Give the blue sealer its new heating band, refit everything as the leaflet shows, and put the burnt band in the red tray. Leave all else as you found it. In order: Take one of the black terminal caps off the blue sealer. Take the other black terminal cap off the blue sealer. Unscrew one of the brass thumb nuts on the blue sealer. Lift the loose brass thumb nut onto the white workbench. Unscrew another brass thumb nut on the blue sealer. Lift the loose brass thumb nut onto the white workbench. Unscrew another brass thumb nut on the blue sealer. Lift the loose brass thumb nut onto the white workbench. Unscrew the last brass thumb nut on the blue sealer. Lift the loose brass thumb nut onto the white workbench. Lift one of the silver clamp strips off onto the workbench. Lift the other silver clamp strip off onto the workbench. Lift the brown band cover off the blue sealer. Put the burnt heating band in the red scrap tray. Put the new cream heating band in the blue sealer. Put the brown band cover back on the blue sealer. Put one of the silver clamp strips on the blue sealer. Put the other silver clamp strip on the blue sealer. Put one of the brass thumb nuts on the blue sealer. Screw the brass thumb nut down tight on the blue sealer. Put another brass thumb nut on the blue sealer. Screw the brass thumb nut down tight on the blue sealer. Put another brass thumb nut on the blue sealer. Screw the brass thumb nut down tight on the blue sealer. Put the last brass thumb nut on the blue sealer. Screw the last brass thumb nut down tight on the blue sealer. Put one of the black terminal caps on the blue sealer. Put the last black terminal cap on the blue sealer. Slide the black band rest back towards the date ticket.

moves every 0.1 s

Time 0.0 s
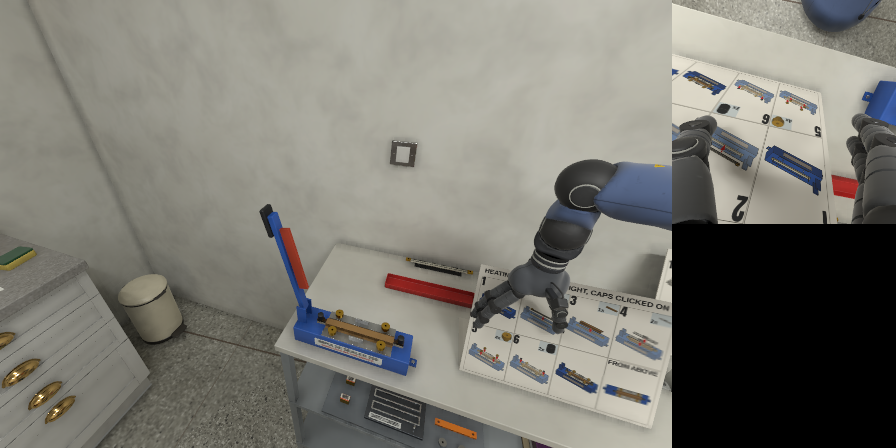C532 R609641364500600500401500516152t500408677i515590678m485590678e681540287

R499498499
R489500502500506500500e495496508
R475503508500514499500e487484521
R461506514500522499500e475470534
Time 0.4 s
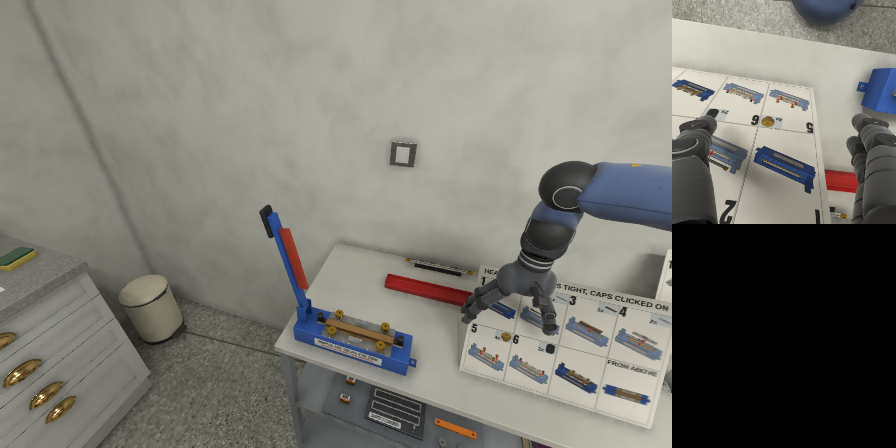C532 R602643366500600500405500531152t500408677i515590678m485590678e678536292

R451507518500528500500e465460541
R447508521501531500500e461469544
R449509523501532500500e465493543
R455512528501533501500e468510541
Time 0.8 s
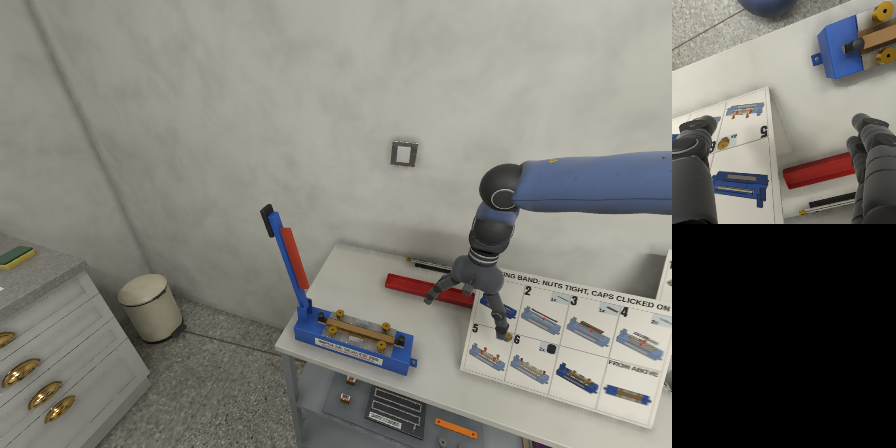C533 R580647376501600500430501572152t500408677i515590678m485590678e661524312

R462515536501534501500e470516538
R473518543501533501500e470520535
R485519548501531501500e476522528
R498519551501527500500e479523524
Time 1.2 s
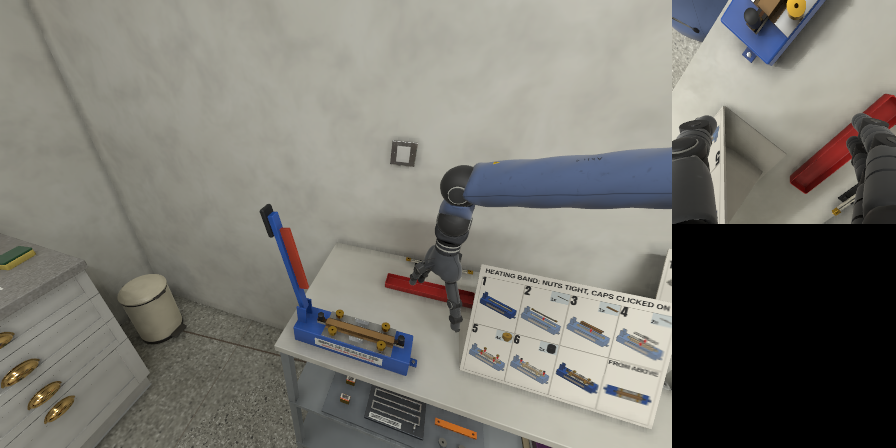C533 R571655396500600499473501596152t500408677i515590678m485590678e647531328

R510519551502522500500e483522519
R516519550502519500500e486521515
R520518550502518500500e485521515
R521517549502517500500e482520516
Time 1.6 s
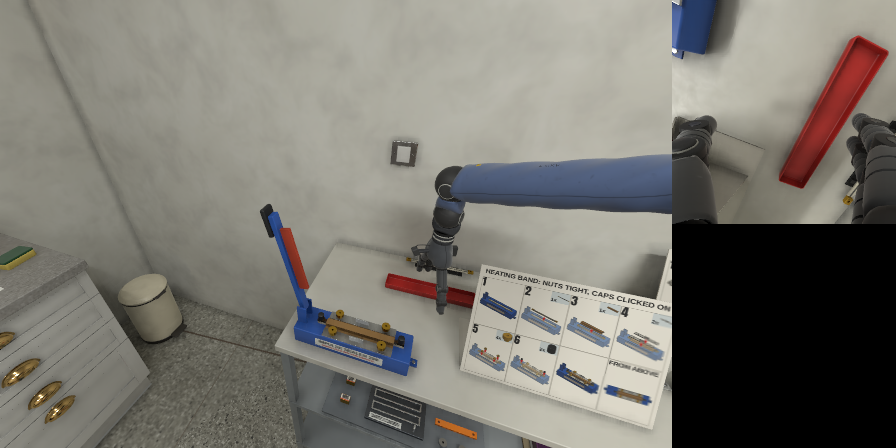C533 R578665419500600499503501600152t500408677i515590678m485590678e638539337

R521518549502517499500
R520519548501517499500
R521519546502516499500
R519519539502513499500e473523517
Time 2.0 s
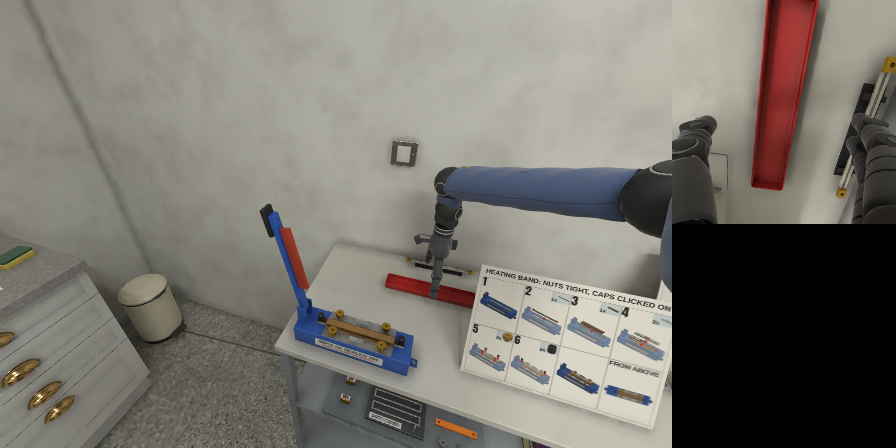C533 R587673440500600499528502596152t500408677i515590678m485590678e627549345

R515519529502509499500
R509513517502505499500
R504504506
hold
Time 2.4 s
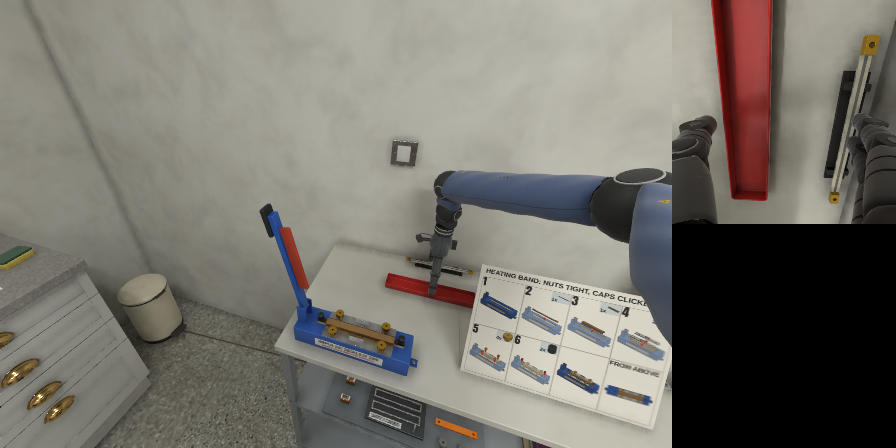C533 R591678447500600499535501594152t500408677i515590678m485590678e620554349

hold
hold
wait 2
R498498498
hold
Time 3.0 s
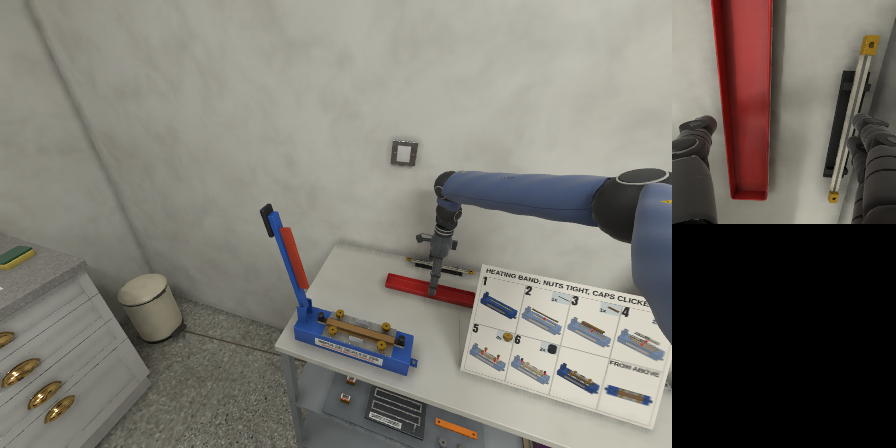C533 R590678447500600500534500594152t500408677i515590678m485590678e621554348

R499497499
hold
hold
R502499504499499501500t500502500i500499500m500499500
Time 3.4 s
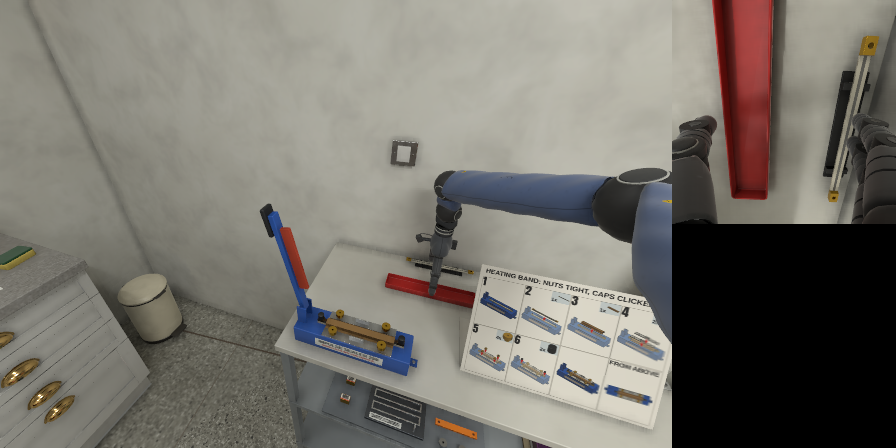C533 R590678447500600500534500594152t500408677i515590678m485590678e621554348

R506499510498499501500t500505502i500496501m500496501
R507500511497500501500t500502500i500498500m500498500
R505501509t500506503i500495502m500495502
R505502506499500500500t500499499i500500499m500500499
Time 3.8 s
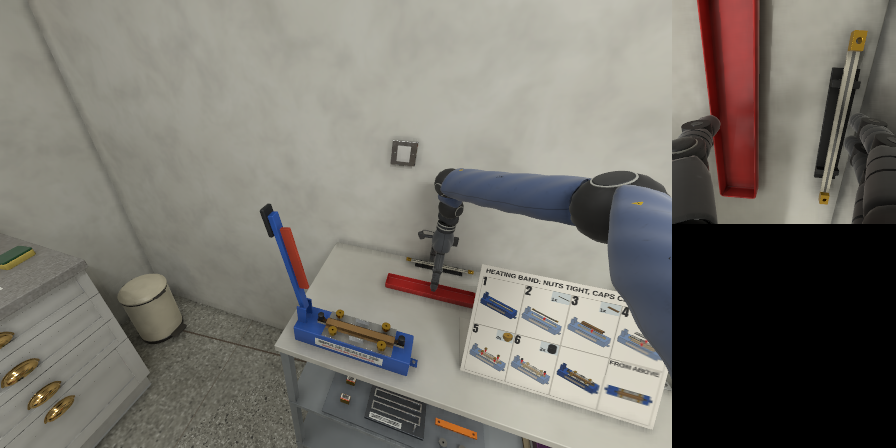C533 R594679451498600496534504594152t500412678i515587679m485587679e614557352

R503503503t500505501i500496501m500496501
R501504500t500511503i500491503m500491503
R500505499t500498499i500502499m500502499
hold
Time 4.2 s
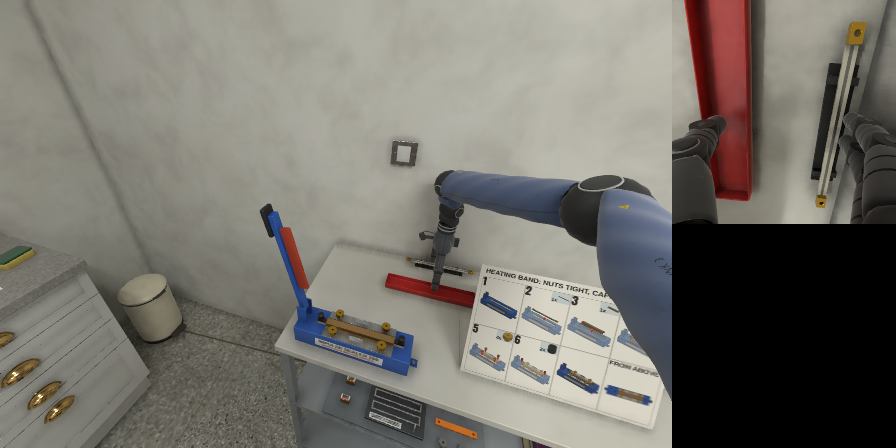C533 R595681452498600496534505594139t500419680i515581681m485581681e612559353

hold
hold
Rt500499499
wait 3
R499498498
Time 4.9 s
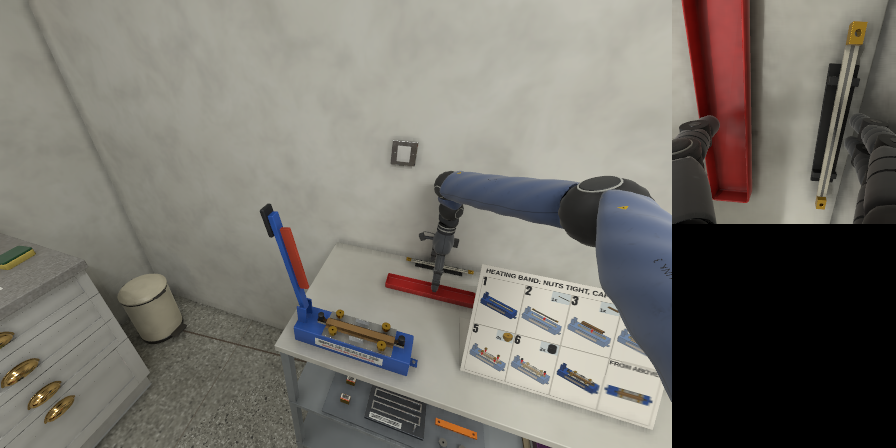C533 R595681453498600496534504594152t500411677i515587678m485587678e612559353

hold
hold
hold
R499501499
R499504499
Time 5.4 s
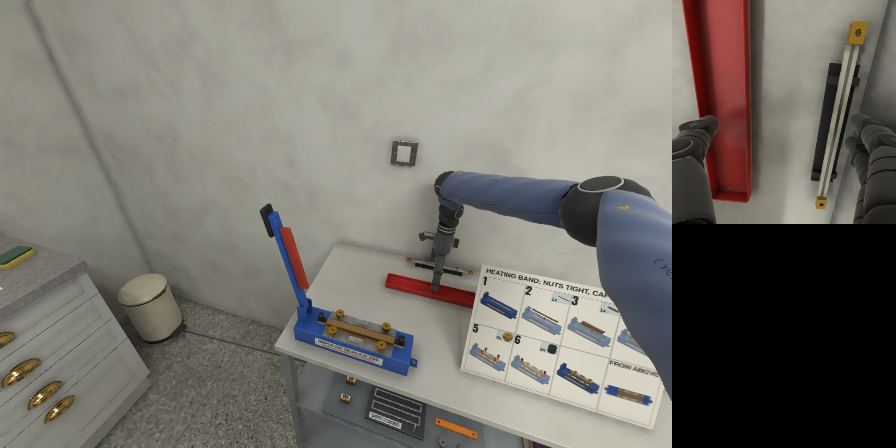C533 R595682452498600496534504594152t500411677i515587678m485587678e612559353

R499505499
R499503499
R499502499
R499502499
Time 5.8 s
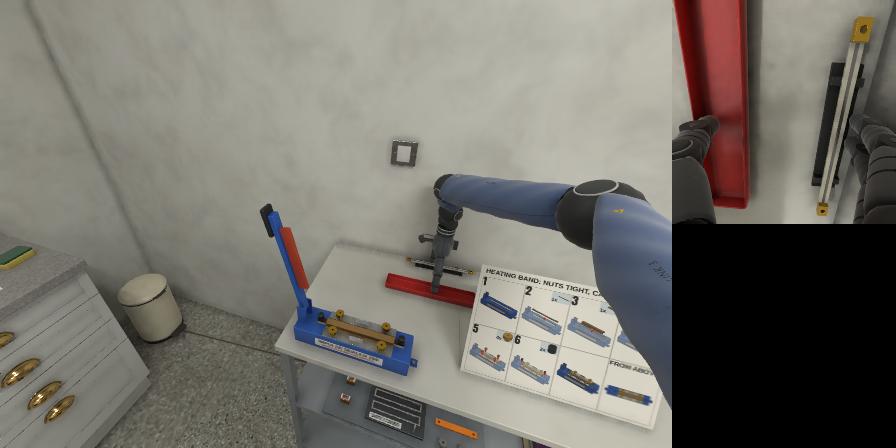C533 R595684453498600496534504594152t500411677i515587678m485587678e611561353

R499502499
hold
R499500498
hold
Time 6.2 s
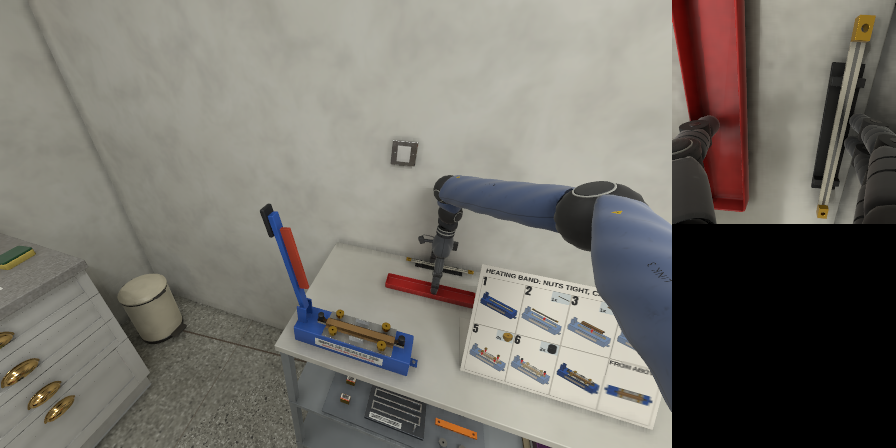C533 R595685453498600496534504594152t500411677i515588678m485588678e611562353

hold
hold
R499500498
hold
R498500497
